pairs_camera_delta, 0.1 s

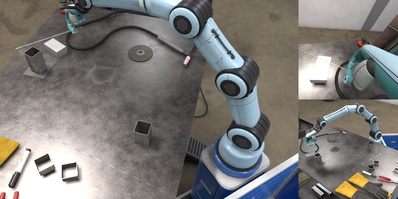R -350 -309 1289, -20 72 67, -48 -67 57, 0, tips 21 49 128, 22 63 129, 8 53 77, -12 50 68, -26 49 62. Camera 1723, 0 -65 -76

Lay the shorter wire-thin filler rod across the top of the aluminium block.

position x=-1 y=+19 z=+22 rotation rx=+0.2 ry=-0.1 rz=+0.2 thumb thumb_x=+1 thumb_y=+3 thumb_z=-2 index index_x=+0 index_y=-3 index_z=-2 middle middle_x=+0 middle_y=+0 middle_z=+0 ring ring_x=+0 ring_y=+0 ring_z=+0 little little_x=+1 little_y=+0 little_z=+0
